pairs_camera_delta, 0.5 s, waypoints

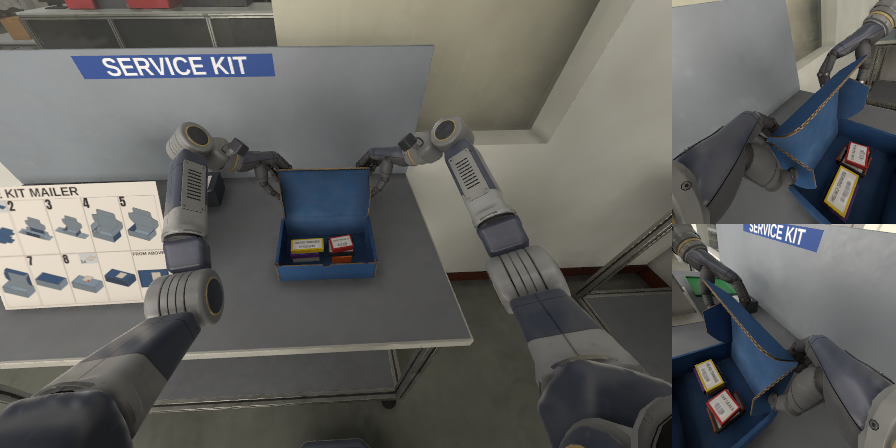R 78 -104 707, -42 72 55, -57 -68 46, 46, tips 15 16 124, 21 77 126, 4 77 125, -12 78 121, -27 80 109. L -136 -95 700, 43 69 59, -47 72 -51, 41, tips 14 -18 124, 21 -75 125, 4 -74 125, -13 -70 121, -28 -72 109. Base. Camera 1473, 0 -71 -71

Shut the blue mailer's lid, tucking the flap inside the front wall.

R: position x=+1 y=+15 z=-10 rotation rx=+8.6 ry=+0.1 rz=+0.5 grip=-3 thumb thumb_x=+3 thumb_y=+3 thumb_z=+0 index index_x=+0 index_y=+0 index_z=+0 middle middle_x=+0 middle_y=+0 middle_z=+1 ring ring_x=+0 ring_y=+0 ring_z=+0 little little_x=+0 little_y=+0 little_z=+0 | L: position x=+2 y=+14 z=-9 rotation rx=+8.8 ry=-0.3 rz=+0.2 grip=-1 thumb thumb_x=+1 thumb_y=-1 thumb_z=+0 index index_x=+0 index_y=+1 index_z=+0 middle middle_x=+0 middle_y=-1 middle_z=+0 ring ring_x=+0 ring_y=+0 ring_z=+0 little little_x=+0 little_y=+0 little_z=+0 | base forward=+0 left=+0 turn_left=+0.0
